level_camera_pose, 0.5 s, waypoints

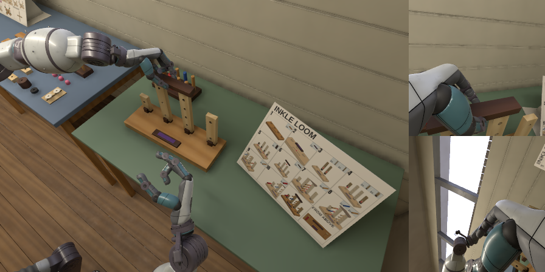R -156 559 301, -77 -35 53, 63 -28 73, 33, tips 21 21 153, 22 95 155, 9 54 92. L -146 565 666, 55 79 -26, -55 11 -83, 15, tips 23 -33 154, 24 -80 155, 9 -56 78. Base. Camera 1637, -2 81 59, 100 3 0
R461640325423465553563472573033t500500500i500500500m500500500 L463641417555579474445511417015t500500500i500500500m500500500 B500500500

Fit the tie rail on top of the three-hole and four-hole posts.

R461640325423465553563472573034m500500499 L463644417550580467444501417000t503472491i504528490
